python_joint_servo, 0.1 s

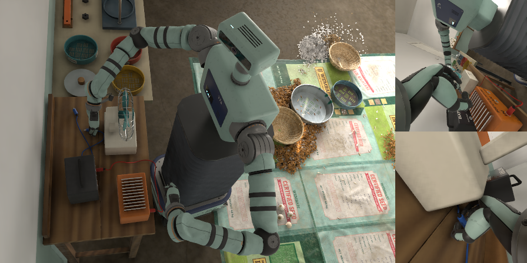R joints 46 47 -59 81 97 -44 -48, 525 -180 -1, 27 -4 -96, 16 99 0, 9, tips 14 24 91, 15 55 91, 5 36 63. L joints 16 75 -5 114 154 -93 -54, 356 263 250, 16 -30 -94, 31 92 -24, 14, tips 14 -21 90, 14 -58 92, 6 -37 62. Torso joints 311. Base. Camera 609 563 1469, -32 -36 -87, -92 34 20
right.servo_j([0.797, 0.828, -1.038, 1.406, 1.688, -0.772, -0.835])
right.gripper.move(0.009)
right.move_thumb(0.014, 0.024, 0.091)
right.move_index(0.015, 0.055, 0.091)
right.move_middle(0.005, 0.036, 0.063)
left.servo_j([0.281, 1.301, -0.080, 1.998, 2.692, -1.620, -0.944])
left.gripper.move(0.014)
left.move_thumb(0.014, -0.021, 0.090)
left.move_index(0.014, -0.058, 0.092)
left.move_middle(0.006, -0.037, 0.062)
torso.move(0.311)
base.move(0.000, 0.000, 0.000)

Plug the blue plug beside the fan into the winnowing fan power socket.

right.servo_j([0.800, 0.825, -1.041, 1.402, 1.689, -0.778, -0.832])
right.gripper.move(0.004)
right.move_thumb(0.015, 0.028, 0.091)
right.move_index(0.015, 0.050, 0.092)
left.servo_j([0.283, 1.301, -0.081, 1.997, 2.692, -1.620, -0.944])
left.move_index(0.014, -0.059, 0.091)
